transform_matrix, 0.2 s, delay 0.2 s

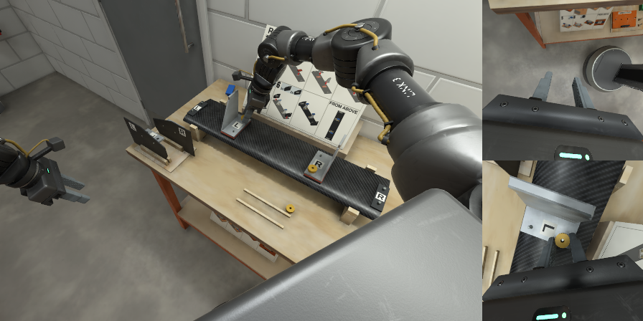R 689 -329 116, 17 31 -94, 88 -48 0, 27. L 581 214 148, 6 -33 -94, -98 -19 0, 40. Base. Head -26 52. Camera 118 -32 679, 55 -27 -79, -44 -90 0
right matrix: 0.446 0.879 0.166 0.689 0.824 -0.476 0.307 -0.329 0.349 -0.001 -0.937 0.116; gripper: 0.027
left matrix: 0.179 -0.982 0.063 0.581 -0.923 -0.190 -0.333 0.214 0.339 0.002 -0.941 0.148; gripper: 0.040
base: 0.000 0.000 0.000
head: -0.454 0.908

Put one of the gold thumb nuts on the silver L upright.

right matrix: 0.447 0.879 0.166 0.689 0.824 -0.476 0.307 -0.330 0.349 0.000 -0.937 0.111; gripper: 0.000
left matrix: 0.179 -0.982 0.063 0.581 -0.924 -0.190 -0.333 0.214 0.339 0.001 -0.941 0.148
